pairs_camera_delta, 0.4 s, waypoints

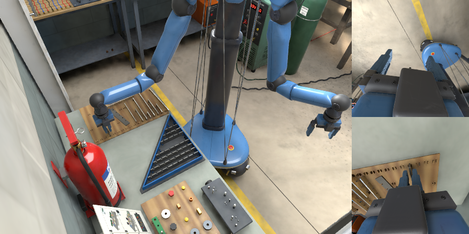R -369 68 1407, 2 65 76, -86 39 -32, 13. L 709 85 1287, 2 65 76, -99 -12 12, 94. Base. Camera 1154, -2 -65 -76

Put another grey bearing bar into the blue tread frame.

R: position x=+0 y=+10 z=+13 rotation rx=+0.0 ry=+0.0 rz=+0.1 | L: position x=+0 y=+0 z=+0 | base forward=+0 left=+0 turn_left=+0.0
